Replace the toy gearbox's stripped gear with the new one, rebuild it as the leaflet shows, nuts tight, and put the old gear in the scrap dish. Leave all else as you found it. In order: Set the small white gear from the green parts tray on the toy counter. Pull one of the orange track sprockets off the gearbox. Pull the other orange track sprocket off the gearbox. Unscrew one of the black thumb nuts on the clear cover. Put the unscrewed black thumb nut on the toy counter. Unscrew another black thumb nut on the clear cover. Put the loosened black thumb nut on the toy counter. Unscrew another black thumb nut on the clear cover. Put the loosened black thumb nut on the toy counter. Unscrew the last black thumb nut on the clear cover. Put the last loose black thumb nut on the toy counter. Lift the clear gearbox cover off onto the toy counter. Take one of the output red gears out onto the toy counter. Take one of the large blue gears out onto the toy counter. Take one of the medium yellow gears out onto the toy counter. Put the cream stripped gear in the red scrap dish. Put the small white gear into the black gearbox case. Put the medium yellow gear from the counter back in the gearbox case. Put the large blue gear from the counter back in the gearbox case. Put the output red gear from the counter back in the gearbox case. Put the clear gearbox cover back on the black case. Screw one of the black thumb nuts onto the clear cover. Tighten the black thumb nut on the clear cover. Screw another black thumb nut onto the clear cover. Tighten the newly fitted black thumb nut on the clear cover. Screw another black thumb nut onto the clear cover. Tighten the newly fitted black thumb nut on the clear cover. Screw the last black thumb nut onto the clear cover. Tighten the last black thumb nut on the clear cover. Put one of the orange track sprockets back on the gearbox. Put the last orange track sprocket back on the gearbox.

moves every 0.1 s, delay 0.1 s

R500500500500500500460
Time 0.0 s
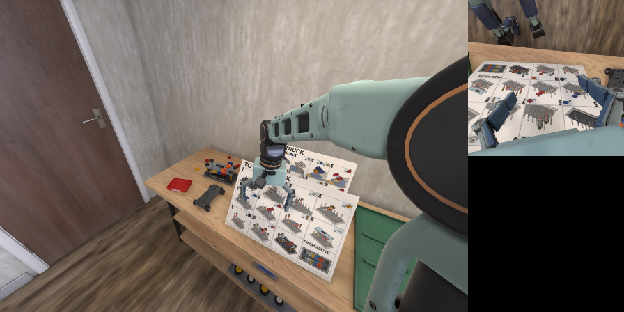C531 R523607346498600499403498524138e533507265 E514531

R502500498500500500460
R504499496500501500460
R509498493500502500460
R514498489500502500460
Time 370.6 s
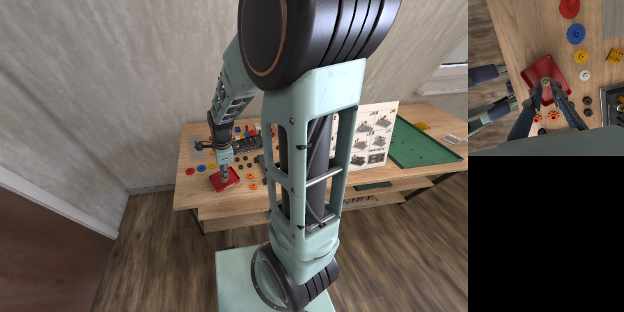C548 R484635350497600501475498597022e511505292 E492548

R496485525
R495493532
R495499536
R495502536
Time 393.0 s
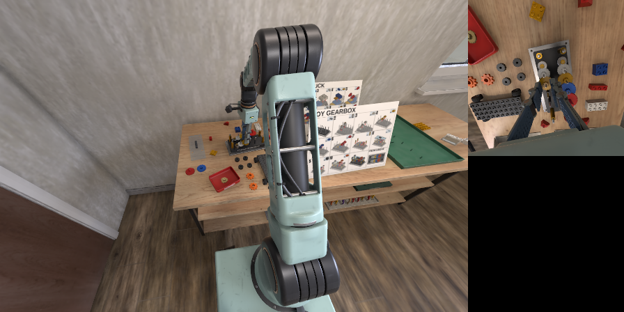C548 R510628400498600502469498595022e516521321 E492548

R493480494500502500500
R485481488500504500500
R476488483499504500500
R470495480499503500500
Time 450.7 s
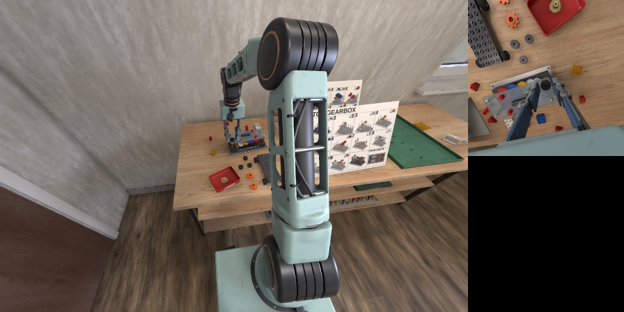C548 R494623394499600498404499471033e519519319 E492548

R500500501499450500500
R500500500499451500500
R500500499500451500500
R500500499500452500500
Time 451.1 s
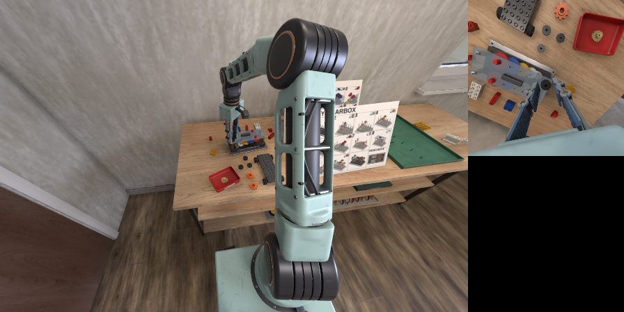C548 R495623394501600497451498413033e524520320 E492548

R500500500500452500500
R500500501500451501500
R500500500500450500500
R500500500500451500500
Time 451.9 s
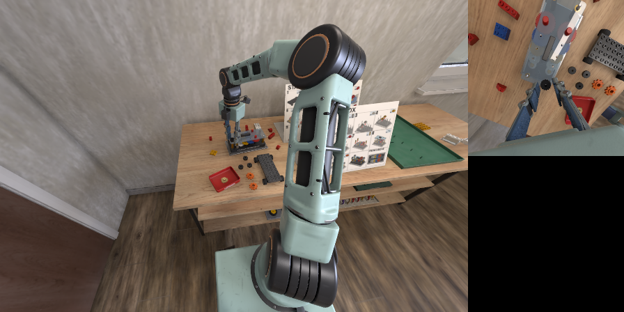C548 R496623395503600501584498446033e535523323 E492548

R500500500500453500500
R500500500500459500500
R500500500500466500500
R500500500500476500500
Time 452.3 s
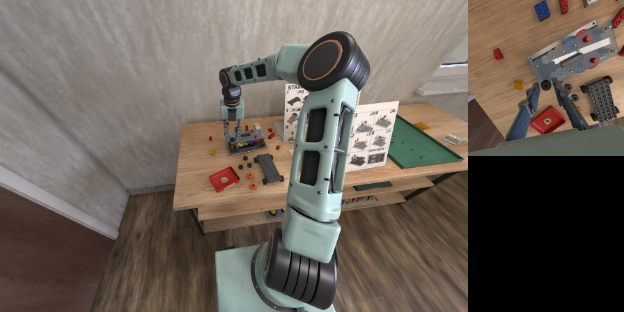C548 R495623396502600502599498510033e540526325 E492548

R500500500500486500500
R500500500500493500500
hold
hold
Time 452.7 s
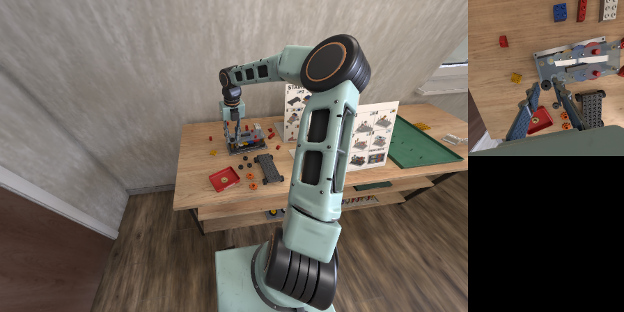C548 R495623396502600503595498530033e542527326 E492548

hold
R500500500500500500477
hold
hold
hold
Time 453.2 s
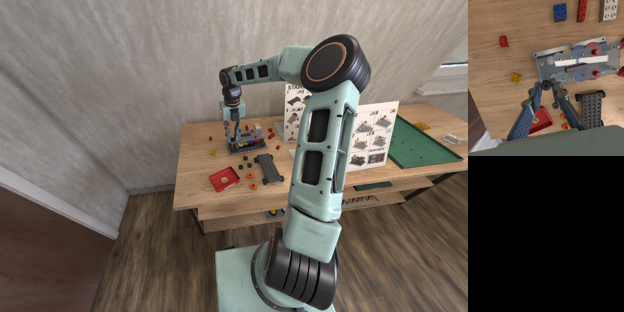C548 R495623396502600503595498530024e542527326 E492548

hold
hold
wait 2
R500500500500505500500
R500500500500511500500
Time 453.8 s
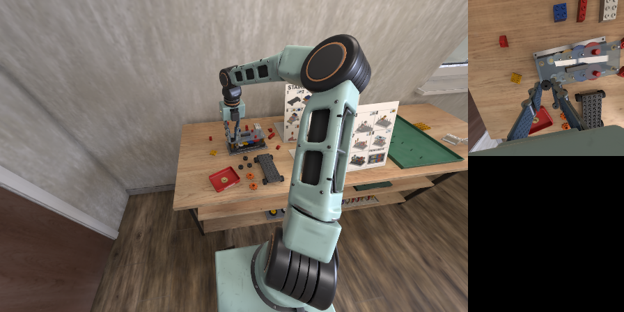C548 R495623396502600503595498530023e542527326 E492548

R500500500500520500500
R500500500500528500500
R500500500500536500500
R500500500500543500500
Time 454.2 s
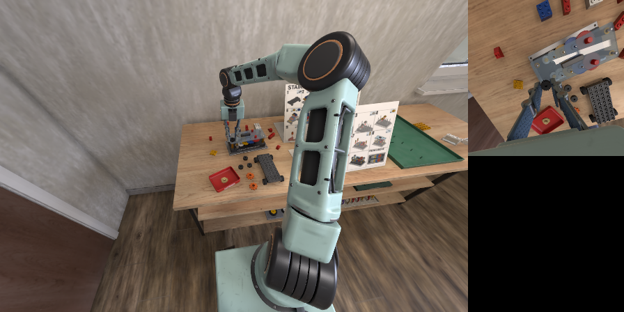C548 R495623396502600502600498501023e540526325 E492548

R500500500500546500500
R500500500500548500500
R500500500500548500500
R500500500500547500500
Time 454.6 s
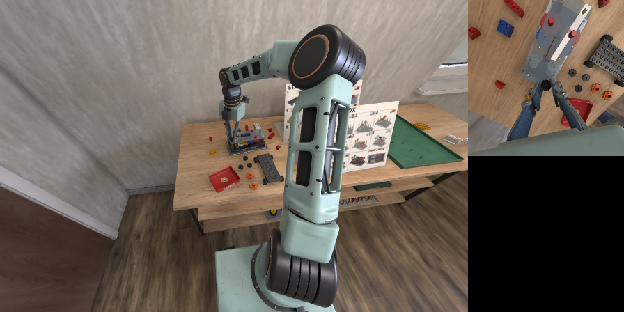C548 R496623395503600500578498437023e534523323 E492548

R500500500500548500500
R500500500500548500500
R500500500500549500500
R500500500501548500500
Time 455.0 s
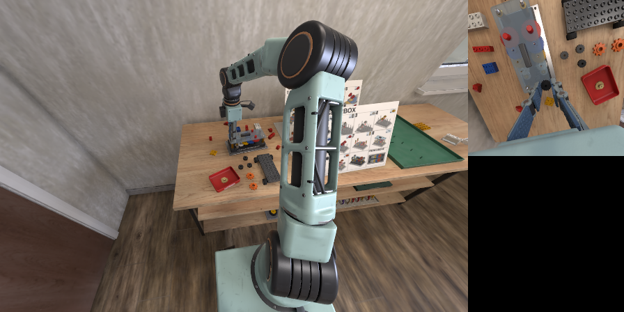C548 R496623395502600498516498401023e529521322 E492548

R500500500501548500500
R500500500500548500500e492498497
R500500500500548500500
R499501500500548500500
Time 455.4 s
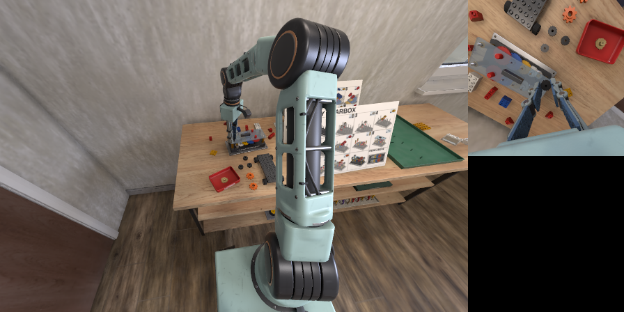C548 R495623394500600497446498416023e524520321 E492548

R499501500500548500500
R499501500500548500500
R499501500500548499500
R499501500500547499500
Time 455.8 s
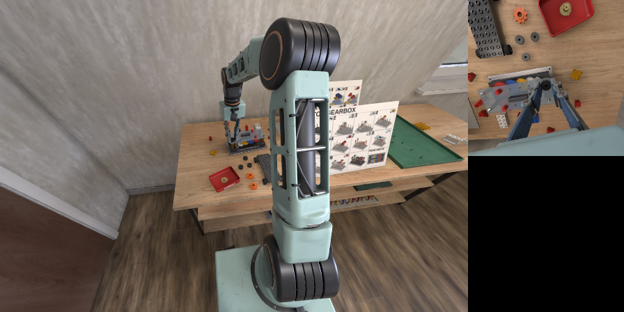C548 R494623394498600498403498475023e519519319 E492548

R500501500500548500500
R500501500500548500500
R500500500500548500500
R499500500500548500500
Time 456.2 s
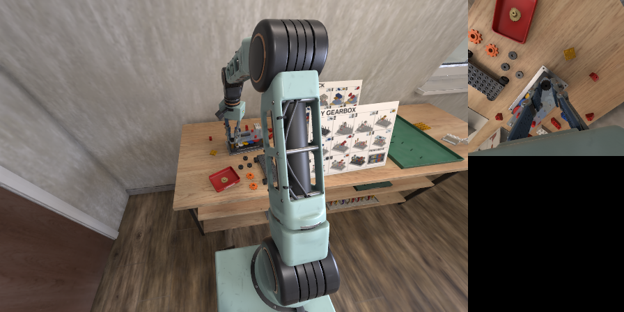C548 R494623395497600499411498546023e514519318 E492548

R500501500500548500500
R500501500500548500500
R500501500500548500500
R500501500500548500500
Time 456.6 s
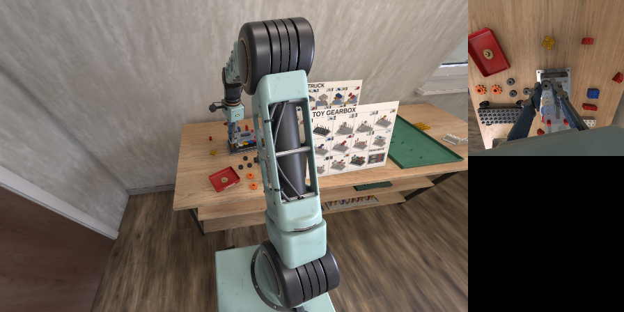C548 R493623395497600501465498594023e509518317 E492548

R500501500500548500500
R500501500500548500500
R500501500500548499500
R500501500500547499500e491502499
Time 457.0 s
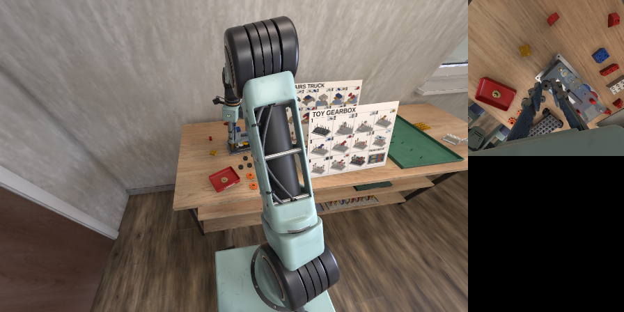C548 R494623396499600503537498593023e504519315 E492548

R500501500500547500500
R500501500500545500500
R500501500500539500500
R500501500500531500500
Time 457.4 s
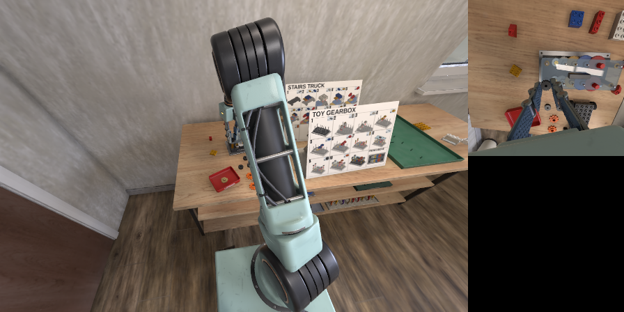C548 R495623396501600503589498546023e500520315 E492548

R500501500500523500500e485505498
R500501500500514500500
R500501500500507500500
hold
